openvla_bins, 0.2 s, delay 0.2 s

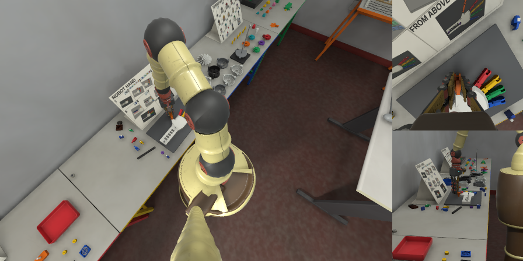R -184 -125 1066, 0 41 91, 94 -32 14, 16. Camera 973, 0 -41 -91

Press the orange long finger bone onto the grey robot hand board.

127 128 128 128 128 128 1
